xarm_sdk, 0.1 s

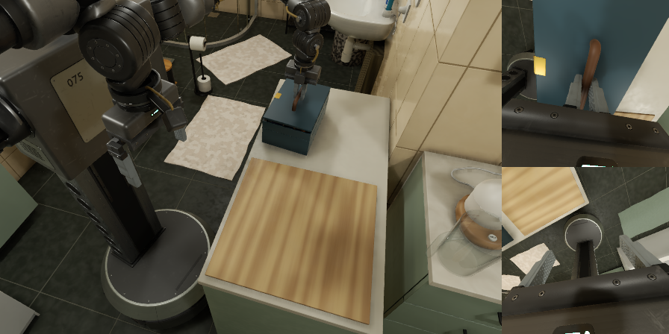R 371 -109 460, 0 0 -100, 0 -100 0, 110. L 373 549 154, 0 0 -100, 99 12 0, 13. Camera 692 -347 868, -32 56 -77, 86 51 0
right.set_servo_cartesian([371.2, -108.7, 459.6, 179.9, 0.0, 0.1])
right.set_gripper_position(850)
left.set_servo_cartesian([372.6, 548.9, 153.7, -179.7, 0.1, 97.1])
left.set_gripper_position(104)

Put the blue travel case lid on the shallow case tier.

right.set_servo_cartesian([371.1, -109.0, 459.7, 180.0, 0.0, 0.2])
left.set_servo_cartesian([371.9, 548.6, 150.5, -179.8, 0.1, 97.1])
left.set_gripper_position(0)
